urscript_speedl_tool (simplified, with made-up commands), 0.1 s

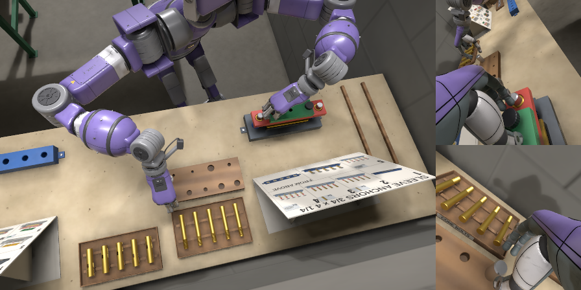R -113 839 108, 0 100 0, 24 0 -97, 41, tips 15 19 124, 24 75 125, 6 75 125, -10 40 66. L 224 781 378, 0 100 0, 90 0 44, 42, tips 15 -18 124, 24 -75 125, 6 -75 126, -10 -40 65. Base. Camera 920, 4 95 31, 100 -4 0

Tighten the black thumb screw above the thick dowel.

right: speedl(in_tool([0.000, 0.000, 0.000, 0.00, 0.00, 0.00]), a=5)
right: rq_move(144)
right: set_thumb([0.000, 0.000, 0.000])
right: set_index([0.000, 0.000, 0.000])
right: set_middle([0.000, 0.000, 0.000])
right: set_ring([0.000, 0.000, 0.000])
left: speedl(in_tool([0.000, 0.000, 0.000, 0.00, 0.00, -0.61]), a=5)
left: rq_move(143)
left: set_thumb([0.000, 0.000, 0.000])
left: set_index([0.000, 0.000, 0.000])
left: set_middle([0.000, 0.000, 0.000])
left: set_ring([0.000, 0.000, 0.000])
set_base([0.000, 0.000, 0.00])
